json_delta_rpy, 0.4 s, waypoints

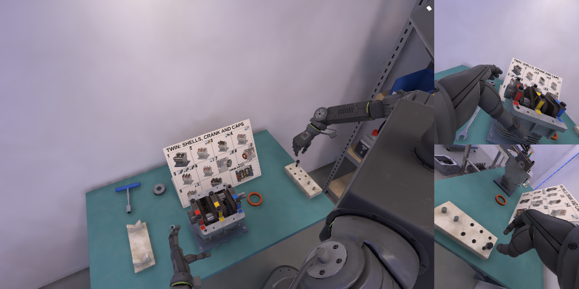R 357 -433 133, 0 1 -100, 39 92 1, 13, tips 13 21 104, 13 57 105, 5 36 62, -8 34 55, -18 33 50. L 416 204 227, 13 -92 -36, -98 -7 -20, 81, tips 12 25 95, 18 -104 95, 3 -104 96, -10 -104 93, -24 -101 75. Base. Camera 138 363 976, 48 -50 -72, -75 -66 -4

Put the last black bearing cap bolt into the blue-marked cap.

{"right": {"position": {"x": -1.0, "y": -6.0, "z": -55.7}, "rotation": {"roll": -0.6, "pitch": 0.1, "yaw": 0.1}, "thumb": {"thumb_x": 0.6, "thumb_y": 0.0, "thumb_z": 0.0}, "index": {"index_x": -0.1, "index_y": 0.2, "index_z": 0.0}, "middle": {"middle_x": -0.1, "middle_y": -0.1, "middle_z": 0.0}, "ring": {"ring_x": 0.0, "ring_y": 0.0, "ring_z": -0.2}, "little": {"little_x": 0.2, "little_y": -0.1, "little_z": 0.0}}, "left": {"position": {"x": 0.1, "y": 0.3, "z": -0.2}, "rotation": {"roll": -0.1, "pitch": 0.0, "yaw": 0.0}, "thumb": {"thumb_x": 0.5, "thumb_y": 0.8, "thumb_z": -0.9}, "index": {"index_x": -0.1, "index_y": -0.3, "index_z": -0.4}, "middle": {"middle_x": 0.1, "middle_y": -0.8, "middle_z": 0.1}, "little": {"little_x": 0.0, "little_y": 0.4, "little_z": 0.6}}}
